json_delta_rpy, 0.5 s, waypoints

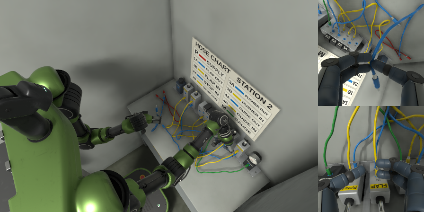R 648 -173 149, 4 0 -100, 0 100 0, 18, tips 0 -18 130, 12 16 131, -12 17 131. L 428 156 222, 69 -1 -72, -39 84 -38, 0, tips 0 10 129, 12 -7 131, -12 -6 132. Base. Camera 212 -380 1277, 22 48 -85, 83 -54 -10

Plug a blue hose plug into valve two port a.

{"right": {"position": {"x": -0.1, "y": 0.0, "z": 0.0}, "thumb": {"thumb_x": 0.0, "thumb_y": -0.4, "thumb_z": 0.1}, "index": {"index_x": 0.0, "index_y": 0.3, "index_z": 0.5}, "middle": {"middle_x": 0.0, "middle_y": -0.3, "middle_z": -0.1}}, "left": {"position": {"x": 13.2, "y": -73.3, "z": -4.4}, "rotation": {"roll": -0.8, "pitch": 5.9, "yaw": -17.6}, "thumb": {"thumb_x": 0.0, "thumb_y": -7.6, "thumb_z": -4.1}, "index": {"index_x": 0.0, "index_y": 5.8, "index_z": -3.6}, "middle": {"middle_x": 0.0, "middle_y": 6.6, "middle_z": -3.7}}}
